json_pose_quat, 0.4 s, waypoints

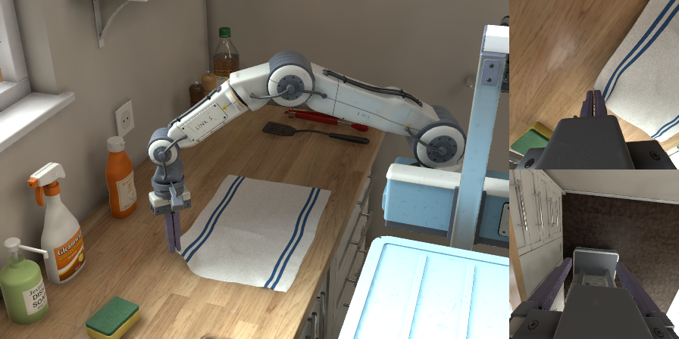R 607 54 1109, 0 0 -100, 0 -100 0, 80. L 74 700 961, -4 -3 -100, 70 -72 -1, 1. Camera -1005 106 1850, 81 30 -50, 34 -94 -2
{"right": {"position": [0.607, 0.054, 1.109], "rotation": [0.000, -1.000, 0.000, 0.000], "gripper": 0.080}, "left": {"position": [0.074, 0.700, 0.961], "rotation": [0.004, 0.926, 0.377, -0.025], "gripper": 0.001}}

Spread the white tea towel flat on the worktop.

{"left": {"position": [0.066, 0.707, 0.932], "rotation": [0.001, 0.925, 0.379, -0.027], "gripper": 0.000}}
